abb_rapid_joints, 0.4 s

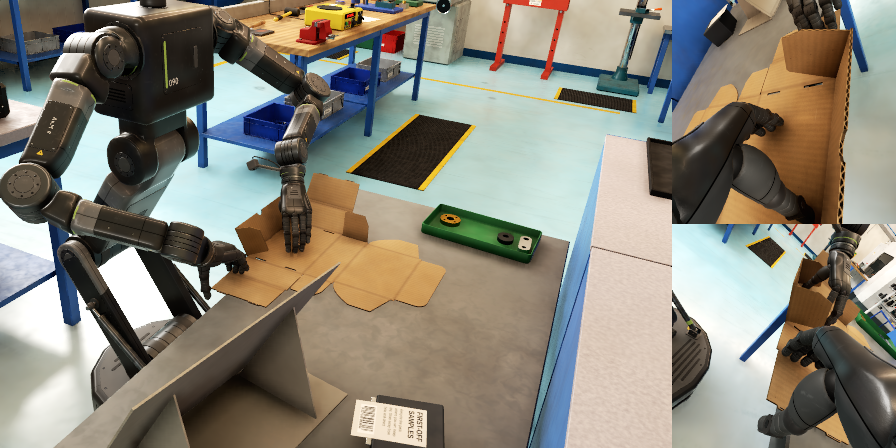R joints 8 50 -26 93 99 -69 -84, 329 -245 14, 1 21 -98, 2 98 21, 80, tips 15 0 124, 21 94 125, 5 94 125, -12 95 122, -27 95 107. L joints 52 35 -91 106 33 -42 31, 367 11 14, 3 -3 -100, -56 83 -4, 96, tips 15 14 122, 21 -106 124, 4 -107 125, -13 -107 121, -28 -103 103. Torso joints 377. Base. Camera 983 -1222 776, -33 83 -46, 91 40 8
T_ROB_R: MoveAbsJ [8.1,50.3,-25.7,93.3,98.7,-68.5,-84.1], vmax, fine, tool0;
T_ROB_R: g_MoveTo 79.6;
T_ROB_R: Set_thumb [15.3,-0.4,124.2];
T_ROB_R: Set_index [20.9,94.1,125.0];
T_ROB_R: Set_middle [4.5,94.4,124.9];
T_ROB_R: Set_ring [-12.4,95.2,121.6];
T_ROB_R: Set_little [-27.5,94.6,107.2];
T_ROB_L: MoveAbsJ [51.6,34.5,-91.4,105.7,32.7,-41.5,30.6], vmax, fine, tool0;
T_ROB_L: g_MoveTo 96.0;
T_ROB_L: Set_thumb [14.9,14.0,122.3];
T_ROB_L: Set_index [21.0,-105.8,124.2];
T_ROB_L: Set_middle [4.1,-106.9,125.4];
T_ROB_L: Set_ring [-12.7,-107.0,121.5];
T_ROB_L: Set_little [-27.8,-103.1,102.9];
Set_torso [376.8];
Set_base [0.0,0.0,0.0];

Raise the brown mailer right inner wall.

T_ROB_R: MoveAbsJ [11.4,49.8,-30.3,99.7,88.8,-67.3,-72.5], vmax, fine, tool0;
T_ROB_R: g_MoveTo 79.8;
T_ROB_R: Set_thumb [15.2,-0.3,124.3];
T_ROB_R: Set_index [20.9,93.9,125.0];
T_ROB_R: Set_middle [4.5,94.2,124.9];
T_ROB_R: Set_ring [-12.5,95.0,121.6];
T_ROB_R: Set_little [-27.6,95.4,107.1];
T_ROB_L: MoveAbsJ [50.6,34.2,-91.8,104.1,32.3,-40.1,30.3], vmax, fine, tool0;
T_ROB_L: g_MoveTo 91.0;
T_ROB_L: Set_thumb [16.8,3.1,125.3];
T_ROB_L: Set_index [21.0,-105.9,124.4];
T_ROB_L: Set_middle [4.1,-110.7,125.6];
T_ROB_L: Set_ring [-12.7,-106.3,121.5];
T_ROB_L: Set_little [-27.7,-104.7,102.3];
Set_base [0.0,0.1,0.0];
